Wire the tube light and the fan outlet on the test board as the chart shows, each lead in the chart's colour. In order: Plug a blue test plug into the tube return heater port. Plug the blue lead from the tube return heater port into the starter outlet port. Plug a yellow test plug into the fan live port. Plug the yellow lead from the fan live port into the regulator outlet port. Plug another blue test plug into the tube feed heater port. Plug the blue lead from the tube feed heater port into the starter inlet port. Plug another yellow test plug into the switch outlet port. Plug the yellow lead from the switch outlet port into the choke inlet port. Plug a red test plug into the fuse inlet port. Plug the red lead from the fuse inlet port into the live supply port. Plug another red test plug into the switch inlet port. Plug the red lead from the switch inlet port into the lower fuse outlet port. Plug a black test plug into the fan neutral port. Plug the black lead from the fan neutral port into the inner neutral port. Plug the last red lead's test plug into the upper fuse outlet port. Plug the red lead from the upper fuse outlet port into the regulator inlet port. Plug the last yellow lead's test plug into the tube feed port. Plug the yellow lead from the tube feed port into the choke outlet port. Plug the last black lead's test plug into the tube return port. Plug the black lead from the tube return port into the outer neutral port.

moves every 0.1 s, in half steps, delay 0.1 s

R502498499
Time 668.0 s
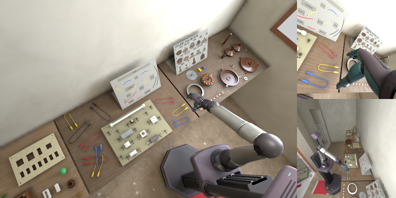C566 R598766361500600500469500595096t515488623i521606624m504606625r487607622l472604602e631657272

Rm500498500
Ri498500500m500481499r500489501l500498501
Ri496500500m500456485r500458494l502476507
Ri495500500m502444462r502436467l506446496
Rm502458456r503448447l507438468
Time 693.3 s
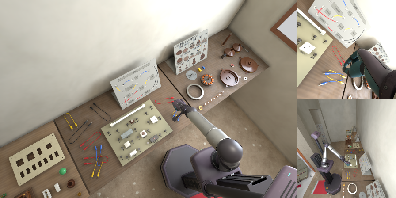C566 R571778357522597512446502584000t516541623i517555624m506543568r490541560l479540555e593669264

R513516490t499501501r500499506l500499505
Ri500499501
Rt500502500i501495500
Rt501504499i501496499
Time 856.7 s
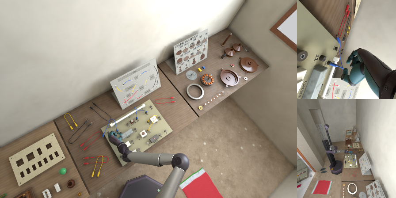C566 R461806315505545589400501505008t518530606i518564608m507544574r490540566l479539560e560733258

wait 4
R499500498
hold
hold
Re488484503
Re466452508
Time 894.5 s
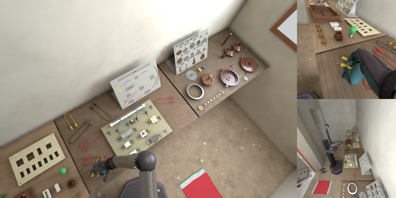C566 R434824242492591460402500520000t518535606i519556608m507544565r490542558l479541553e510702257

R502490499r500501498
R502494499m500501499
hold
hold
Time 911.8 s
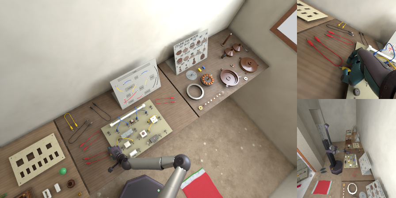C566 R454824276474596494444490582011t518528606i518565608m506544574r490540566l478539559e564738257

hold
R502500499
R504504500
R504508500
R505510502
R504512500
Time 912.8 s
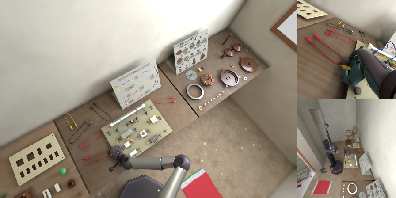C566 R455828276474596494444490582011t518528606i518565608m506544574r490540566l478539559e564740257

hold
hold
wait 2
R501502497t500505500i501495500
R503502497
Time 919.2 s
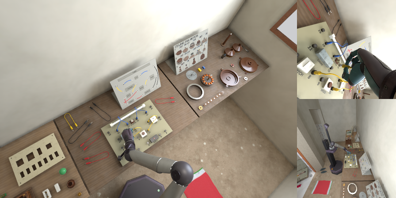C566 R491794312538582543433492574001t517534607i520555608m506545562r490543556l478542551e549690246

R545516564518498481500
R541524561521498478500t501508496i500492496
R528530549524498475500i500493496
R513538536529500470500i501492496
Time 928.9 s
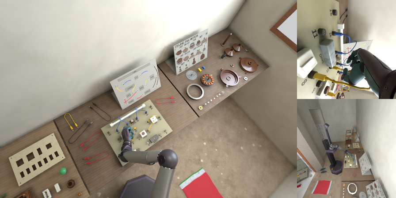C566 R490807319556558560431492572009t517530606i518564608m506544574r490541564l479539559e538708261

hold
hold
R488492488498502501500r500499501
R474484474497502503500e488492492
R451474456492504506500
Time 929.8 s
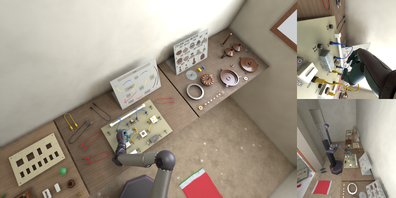C566 R478801309554565554434494574009t517530606i518564608m506544574r490540566l479539560e532704259

R415488434478510520500e469504504
R418494435475510524500
R422498440472510527500
R428498444473510529500e492516508
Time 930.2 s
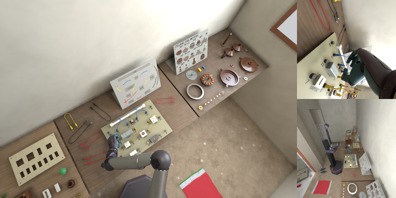C566 R464800298548577542438496578009t517530606i518564608m506544574r490540566l479539560e527704259

R434500448472510532500
R438502451472510532500
R439502454475510533500
R442502455475510533500e504528514
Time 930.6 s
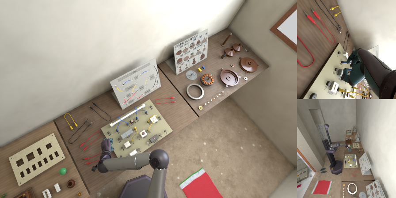C566 R452801289536590527443498582009t517530606i518564608m506544574r490540566l479539560e527707261

R442502455475510533500
R444502456477512534500
R444504456477512534500
R442506455480514535500e502544514
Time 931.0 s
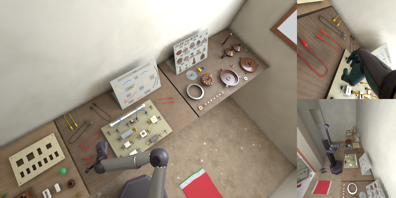C566 R441802281519597512449499586009t517530606i518564608m506544574r490540566l479539560e527712263

R444508455480516535500
R443510453483518536500
R442512451484520535500
R443518448484520535500e478556516
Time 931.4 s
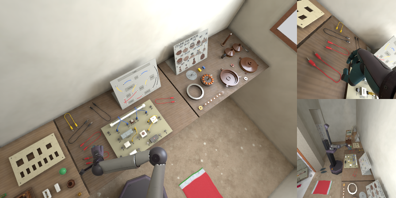C566 R431803273500600500457500590009t517530606i518564608m506544574r490540566l479539560e526720265

R445524447486522534500
R448530450486522534500
R451536451488522533500
R455546456489518535500e482586510
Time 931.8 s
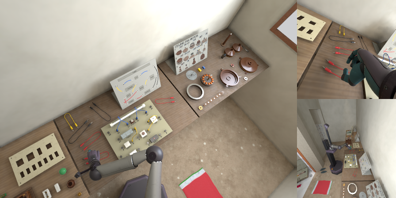C566 R421808265480598494469500595009t517530606i518564608m506544574r490540566l479539560e521730268

R463558464492516536500
R476568475494510531500
R490572487494506522500
R498560494496502515500e510564498
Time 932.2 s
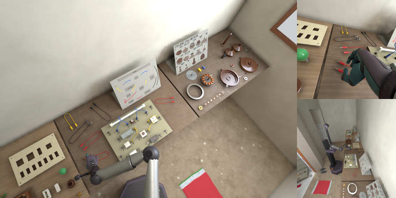C566 R414816260464593491477500597009t517530606i518564608m506544574r490540566l479539560e520741269

R501546497
R501526497500500504500
R502510499
hold
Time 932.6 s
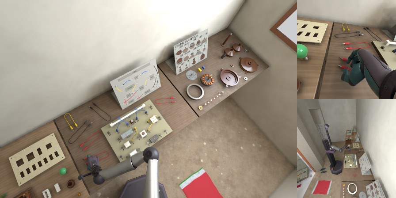C566 R413825259458590490478500597009t517530606i518564608m506544574r490540566l479539560e521750268

hold
hold
R502502499
R502508499
R502516499
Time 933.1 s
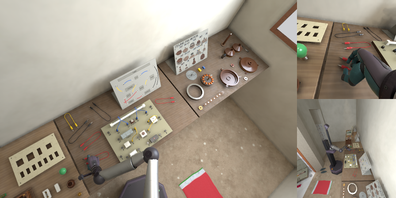C566 R413825259458590490478500597009t517530606i518564608m506544574r490540566l479539560e521751268

R502520499
R502522499
R501518502
R501514502
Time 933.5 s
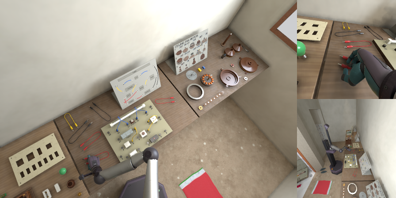C566 R413829259457590490478500597009t517530606i518564608m506544574r490540566l479539560e521753268

R502508499
hold
hold
R502500499
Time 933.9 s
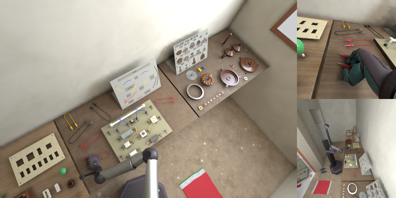C566 R413830259457590490478500597009t517530606i518564608m506544574r490540566l479539560e521753268

R502500499
hold
hold
hold
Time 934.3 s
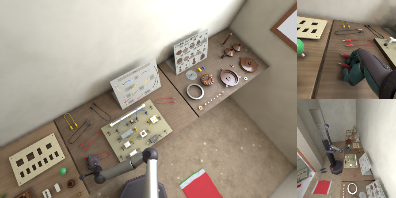C566 R413830259457590490478500597009t517530606i518564608m506544574r490540566l479539560e521753268

hold
R502500499
hold
R502502499
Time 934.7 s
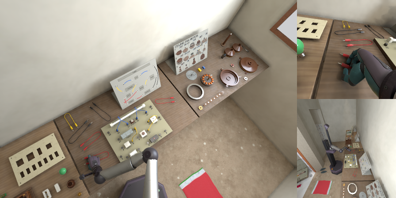C566 R413831259457590490478500597009t517530606i518564608m506544574r490540566l479539560e521754268

hold
R502502499
hold
hold
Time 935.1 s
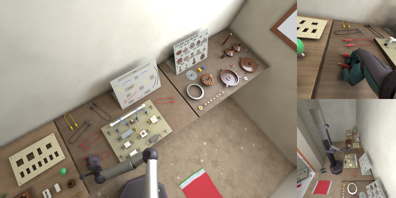C566 R413831259457590490477500597009t518530606i518564608m506544574r490540566l479539560e520754268

Ri500499500
Rt500505500i501495500
hold
Ri501495500
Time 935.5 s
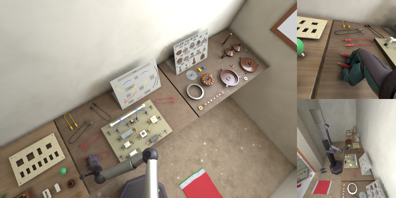C566 R413831259457590490477500597006t518532606i518562608m506544574r490540566l479539560e520754268

Ri500495500
Ri500495500
Rt500498500i500499500
Rt500501498i500498498m500500498r500501498l500501498
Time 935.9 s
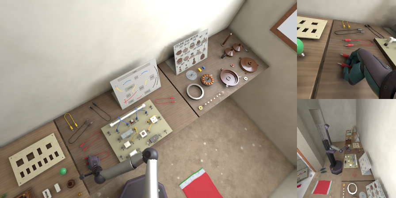C566 R413831260457590490478500597001t518534606i518558608m506544574r490540566l479539560e520754268

R503500497m500500497r500500497l500500497
Rt500504499i501497499m500500497
R501500497t500502500m500500497r500500497l501500497
Rt500501500i500498500m500500497r500500497
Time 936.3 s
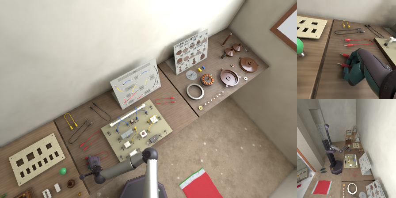C566 R413831259458590490478500597001t518534605i519557607m506544571r491540563l479539557e520754268

Rm500500497l500501498
Rr499501498
hold
Rt500502499m500500499
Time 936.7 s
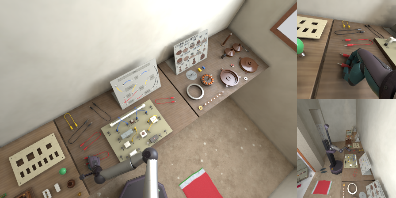C566 R413831259457590490478500597001t518534606i519557607m506544568r490541560l479540555e520754268

Ri500498499r500501499l500501499
R502498499t500503499i501496499m500500498
R502496499r500501498l500501498
R502492499m500501498
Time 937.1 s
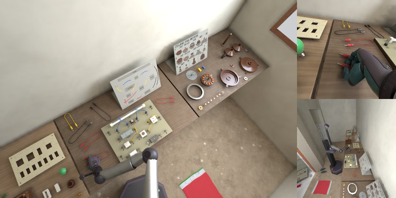C566 R413831259458590490478500597001t518535606i519557608m506544566r490542559l478541553e520753268

R502486499i500497499
R504480498t500502500i500498499l501500500
R504476498m500499501r500500501l501499501
R502476499t500502499m500499502r500500502l500499502
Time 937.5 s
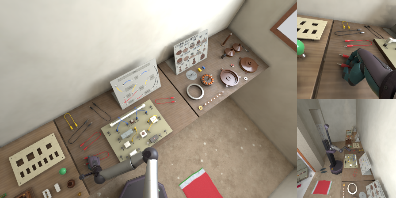C566 R413828259458590490478500597002t518534606i519557608m506545565r490542558l479541553e521752268

R502482499
R502490499
hold
hold
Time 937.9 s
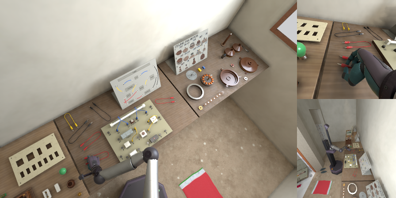C566 R413826259457590490478500597001t518534606i519557608m506544567r490542560l478540554e521750268

hold
R502492499t501504498i501496497l501500500
R502486499t500506498i501494497m500500499r500500498l501501499
R502482499m500501498l501501498
R502482499t500506498i501494497m500500497r500501497
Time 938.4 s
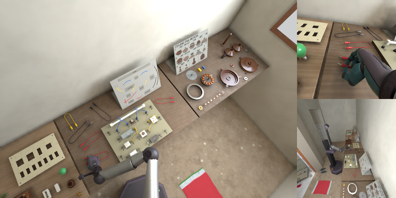C566 R413825259457590490478500597000t518535606i519556608m506544566r490542559l479541553e521749268

R501482497m500500497l500501498
R501484497t501506497m500501498r500501498
hold
hold
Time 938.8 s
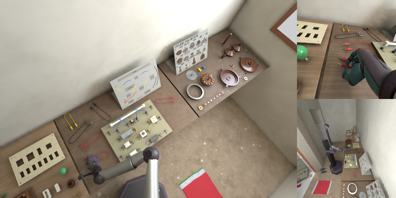C566 R413823259458590490478500597001t518535606i519556608m506545563r490543557l479542551e521747268

hold
hold
R507488497501498497500e504494500
R513476494501494493500
R521460493504490485500
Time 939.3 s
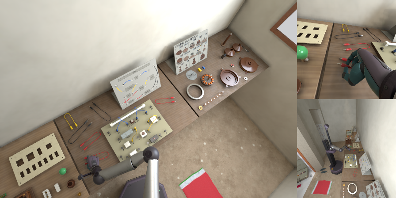C566 R414822259458590490477500597001t518535606i519556608m506545563r490543556l479542551e522746269

R527450493507486480500
R535446491507482475500
R542446491508480473500e509416492
R549452492509480470500
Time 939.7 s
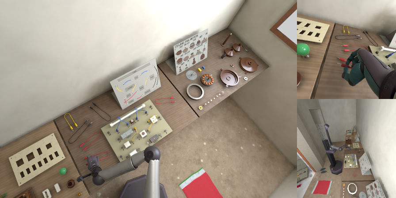C566 R418814258469595490469500595001t518535606i519556608m506545563r490543556l479542551e522733268

R555460492512480471500
R560466492512480471500e520432485
R563470490512480473500
R565474490512480473500
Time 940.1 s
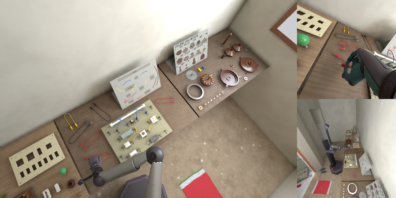C566 R427808257484599493460500592001t518535606i519556608m506545563r490543556l479542551e524724266

R565476490513482475500
R566478491513482475500
R567480493514482477500e527450477
R568482497516482476500
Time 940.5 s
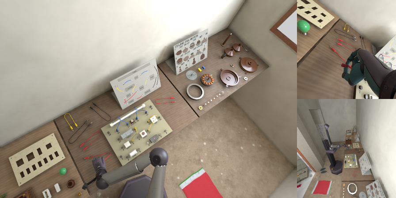C566 R438805256499600500450500587001t518535606i519556608m506545563r490543556l479542551e528714263

R566484498516482476500
R566484502516480476500e525456476
R565488505518480475500
R566492511520480476500
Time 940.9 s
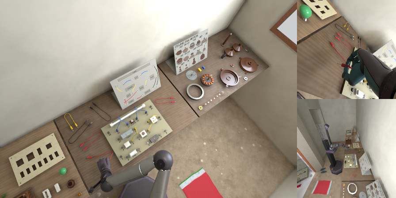C566 R450801256514598511440500580001t518535606i519556608m506545563r490543556l479542551e533704258

R565494514520478476500
R564496518522478475500e522468475
R563494521523478477500
R561496522525478476500
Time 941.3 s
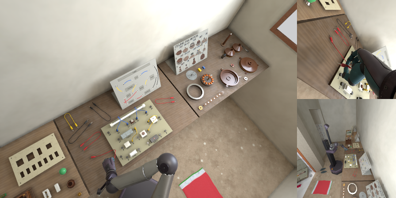C566 R461801259525594525430500572001t518535606i519556608m506545563r490543556l479542551e537698254

R560494522525478478500
R561496522525478478500e519480483
R564498523526478480500
R567498524526478480500
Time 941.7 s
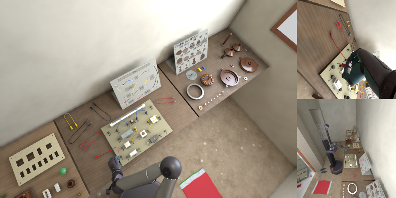C566 R471800264532585541422500562001t518535606i519556608m506545563r490543556l479542551e540694250

R567498525525480483500
R566498526525482483500e535496485
R564500527526482485500
R561502530527482486500
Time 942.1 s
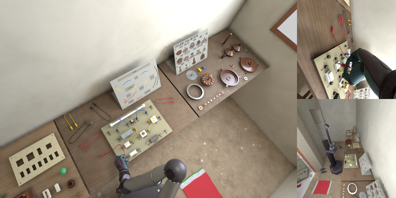C566 R482799269535574557415500553001t518535606i519556608m506545563r490543556l479542551e545693248

R559506531526484489500
R556508535525486492500e545522498
R555510537525486492500
R554510540525486493500
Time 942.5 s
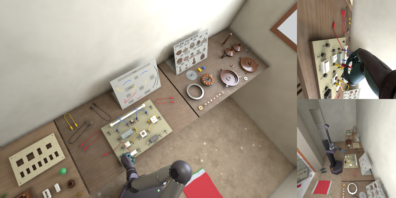C566 R492800275534563570410498544001t518535606i519556608m506545563r490543556l479542551e552696247

R555512542525486493500
R553516543524488496500e553538497
R552520541524488496500
R545530535521490498500
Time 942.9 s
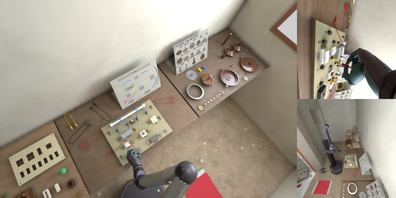C566 R501802283530551581407496537001t518535606i519556608m506545563r490543556l479542551e560701247

R535540526516492497500
R522548515
R509548505504498500500
R500540500e509552520
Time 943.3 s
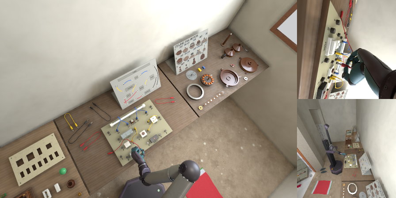C566 R506808288527544586406494533001t518535606i519556608m506545563r490543556l479542551e564711249

R497530497
hold
R499508498
hold
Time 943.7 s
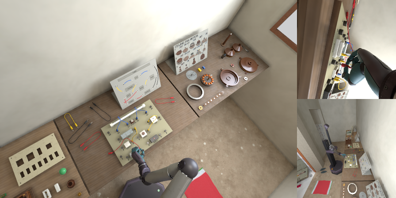C566 R506813288527543586406494533001t518535606i519556608m506545563r490543556l479542551e565716251

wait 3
R501498497
hold
R504500498
hold
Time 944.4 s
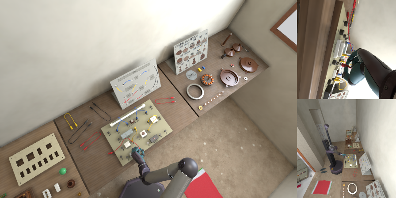C566 R506813288527543586406494533001t518535606i519556608m506545563r490543556l479542551e565716251

R502502499
R499504498
R499504498
R499506498
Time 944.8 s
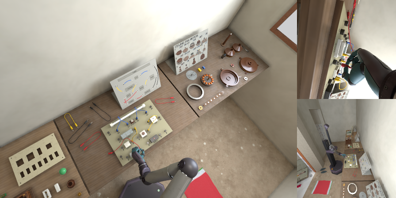C566 R506814288527543586406494533001t518535606i519556608m506545563r490543556l479542551e565717252

R501506497
R501506497
R501506497
R499506498
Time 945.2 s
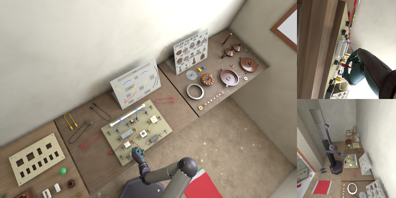C566 R506815288527543586406494533000t518535606i519556608m506545563r490543556l479542551e565718252

hold
hold
Ri501493496
Rt501508497i501491496
Rt502509496i502490495
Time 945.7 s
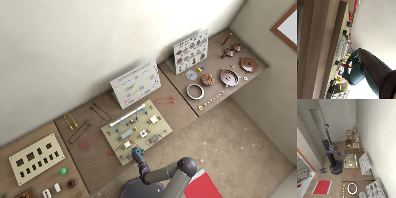C566 R506815288527543586406494533000t518535606i519556608m506545563r490543556l479542551e565718252

Rt502511495i502489494
Rt502512494i503488493
Rt502514493i503487492
Rt503517490i504484489
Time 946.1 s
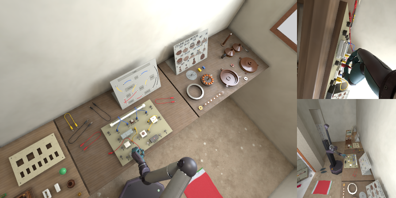C566 R506816288527543586406494533000t518536606i519556608m506545563r490543556l479542551e565718252

Rt503518489i504483488
Rt503519489i504482487
R499504498l500500499
R499506498
R501508497
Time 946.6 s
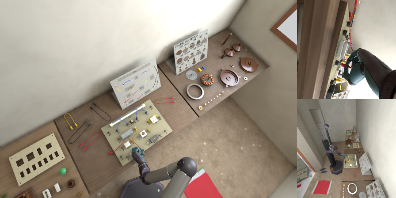C566 R506816288527543586406494533000t518536606i519556608m506545563r490543556l478542551e565719253

hold
R502506499
R500506500
R500508500
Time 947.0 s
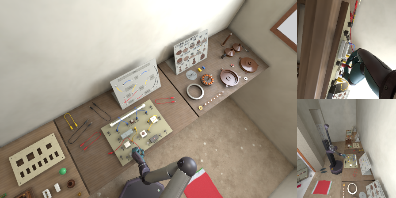C566 R506817288527543586406494532000t517536606i519556608m506545563r490543556l478542551e565720253

R500508500
R502510499
R502510499
R502512499
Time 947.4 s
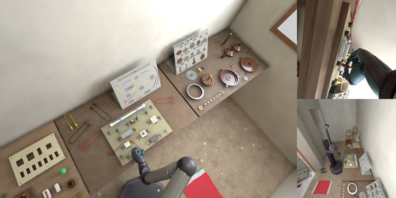C566 R506817288527543586406493532000t516536606i519556608m506545563r490543556l478542551e565720253

hold
R502512499
R502512499
R501514502
